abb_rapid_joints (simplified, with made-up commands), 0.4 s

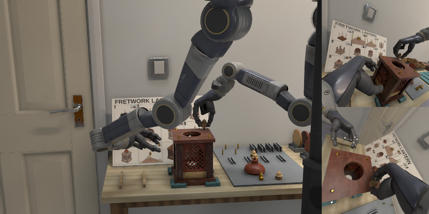R joints -40 14 25 96 1 -72 -12, 486 -44 194, 0 -1 -100, 91 42 0, 18, tips 15 29 124, 24 61 125, 6 63 125, -10 43 56, -22 42 51. L joints 22 38 8 24 65 -93 -60, 502 165 144, -35 -80 -49, -84 51 -22, 51, tips 15 -14 125, 24 -80 126, 6 -80 126, -10 -40 66, -21 -39 59. Torso joints 771. Base. Camera -661 887 581, 82 -53 -21, -54 -84 -3
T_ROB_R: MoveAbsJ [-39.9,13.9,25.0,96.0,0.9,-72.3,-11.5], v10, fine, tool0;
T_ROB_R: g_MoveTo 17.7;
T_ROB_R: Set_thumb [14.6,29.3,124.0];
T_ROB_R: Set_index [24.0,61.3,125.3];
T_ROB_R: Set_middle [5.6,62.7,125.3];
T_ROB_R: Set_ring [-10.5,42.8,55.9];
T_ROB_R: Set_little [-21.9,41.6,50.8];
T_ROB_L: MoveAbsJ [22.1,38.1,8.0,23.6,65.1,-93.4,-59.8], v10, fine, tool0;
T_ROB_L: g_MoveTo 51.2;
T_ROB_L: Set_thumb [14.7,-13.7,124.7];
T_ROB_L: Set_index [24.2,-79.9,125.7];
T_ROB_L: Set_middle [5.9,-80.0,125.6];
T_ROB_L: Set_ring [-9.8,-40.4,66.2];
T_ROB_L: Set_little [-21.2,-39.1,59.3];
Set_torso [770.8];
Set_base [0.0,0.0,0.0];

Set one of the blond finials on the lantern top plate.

T_ROB_R: MoveAbsJ [-39.9,13.2,25.0,94.8,1.2,-70.4,-11.6], v30, fine, tool0;
T_ROB_R: g_MoveTo 2.9;
T_ROB_R: Set_thumb [16.2,47.4,118.6];
T_ROB_R: Set_index [22.1,51.9,121.9];
T_ROB_R: Set_middle [5.5,52.8,121.3];
T_ROB_R: Set_ring [-10.2,42.5,55.9];
T_ROB_R: Set_little [-21.2,40.8,51.6];
T_ROB_L: MoveAbsJ [22.0,38.2,8.0,23.6,65.1,-93.4,-59.8], v10, fine, tool0;
T_ROB_L: g_MoveTo 51.4;
T_ROB_L: Set_thumb [14.6,-13.9,124.8];
T_ROB_L: Set_index [24.2,-80.1,125.7];
T_ROB_L: Set_middle [5.8,-79.9,125.6];
T_ROB_L: Set_ring [-9.9,-40.4,66.2];
T_ROB_L: Set_little [-21.0,-39.0,59.4];
Set_base [-0.1,0.0,0.0];
